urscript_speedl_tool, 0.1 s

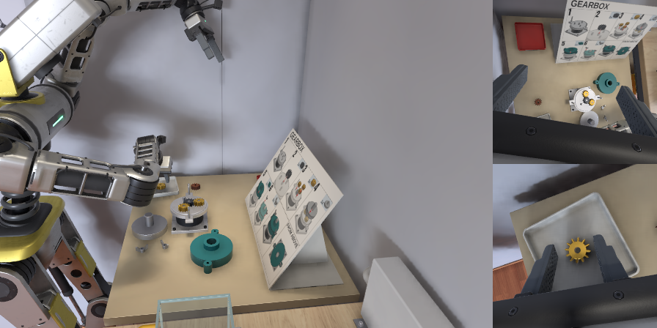R -296 613 1128, -1 85 53, 100 0 2, 45. L -92 181 1137, 50 81 -30, -19 -24 -95, 110. Base. Camera 655, 1 43 90, 100 -3 0

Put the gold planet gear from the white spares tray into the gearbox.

speedl(in_tool([-0.033, 0.012, 0.040, 0.00, 0.00, 0.00]), a=5) # right
rq_move(150) # right
speedl(in_tool([0.000, 0.000, 0.000, 0.00, 0.00, 0.00]), a=5) # left
rq_move(0) # left
set_base([0.000, 0.000, 0.00])
